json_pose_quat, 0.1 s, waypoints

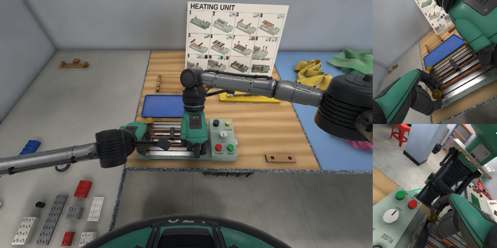R 356 -39 863, 0 0 -100, -100 -3 0, 25, tips 15 27 124, 24 67 125, 6 67 125, -10 40 66, -21 39 59. L 356 136 864, 0 0 -100, -100 -4 0, 25, tips 15 -27 124, 24 -67 125, 6 -66 125, -10 -40 66, -22 -39 59. Base. Head 0 52. Camera 98 0 1362, 57 0 -82, 0 -100 0
{"right": {"position": [0.356, -0.039, 0.863], "rotation": [0.000, -0.719, 0.695, -0.001], "gripper": 0.025, "thumb": [0.015, 0.027, 0.124], "index": [0.024, 0.067, 0.125], "middle": [0.006, 0.067, 0.125], "ring": [-0.010, 0.040, 0.066], "little": [-0.021, 0.039, 0.059]}, "left": {"position": [0.356, 0.136, 0.864], "rotation": [0.000, 0.720, -0.694, 0.000], "gripper": 0.025, "thumb": [0.015, -0.027, 0.124], "index": [0.024, -0.067, 0.125], "middle": [0.006, -0.066, 0.125], "ring": [-0.010, -0.040, 0.066], "little": [-0.022, -0.039, 0.059]}, "base": [0.000, 0.000, 0.000], "head": [-0.001, 0.909]}

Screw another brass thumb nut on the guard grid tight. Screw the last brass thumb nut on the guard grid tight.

{"right": {"position": [0.355, -0.039, 0.862], "rotation": [0.000, -0.669, 0.743, 0.000], "gripper": 0.017, "thumb": [0.015, 0.033, 0.123], "index": [0.023, 0.063, 0.124], "middle": [0.006, 0.064, 0.124], "ring": [-0.010, 0.041, 0.065]}, "left": {"position": [0.356, 0.137, 0.864], "rotation": [0.000, 0.668, -0.744, 0.000], "gripper": 0.019, "thumb": [0.015, -0.030, 0.124], "index": [0.024, -0.064, 0.125], "middle": [0.006, -0.063, 0.125], "ring": [-0.009, -0.040, 0.066], "little": [-0.021, -0.039, 0.059]}, "head": [-0.002, 0.901]}
